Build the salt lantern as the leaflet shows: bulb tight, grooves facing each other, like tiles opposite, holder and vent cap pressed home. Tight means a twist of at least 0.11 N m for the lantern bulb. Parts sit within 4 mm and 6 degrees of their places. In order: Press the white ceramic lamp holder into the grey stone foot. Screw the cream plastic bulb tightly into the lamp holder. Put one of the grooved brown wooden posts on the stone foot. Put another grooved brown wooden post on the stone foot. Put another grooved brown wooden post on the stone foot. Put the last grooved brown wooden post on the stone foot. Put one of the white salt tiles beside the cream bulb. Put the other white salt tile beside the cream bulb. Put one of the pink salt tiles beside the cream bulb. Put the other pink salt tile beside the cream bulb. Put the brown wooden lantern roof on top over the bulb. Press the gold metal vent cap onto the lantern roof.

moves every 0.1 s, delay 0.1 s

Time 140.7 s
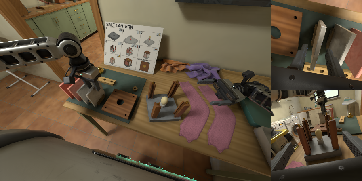C552 R576584314400501496496500600110e615557252 L445594326499600500406499534041e382535290 E514552

L500507500
hold
hold
hold
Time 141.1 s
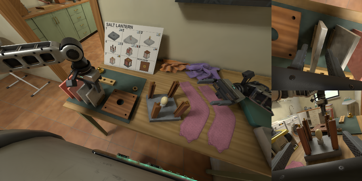C552 R576584314400501496496500600110e615557252 L445596326500600501406499534041e382536290 E514552

L500500497500500500485
L500501494
hold
hold
L500500500
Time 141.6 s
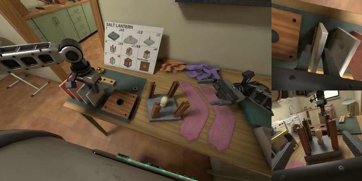C552 R576584314400501496496500600110e614557252 L445596324500600501406499534026e382536289 E514552

hold
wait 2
L500500500500500500475
hold
hold
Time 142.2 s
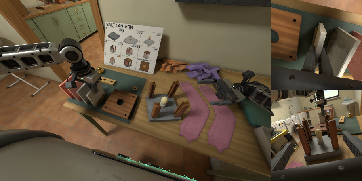C552 R576584314400501496496500600110e615557252 L445596324499600501406499534010e382536289 E514552

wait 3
L500499500
L500497500
L499494500
L499491500
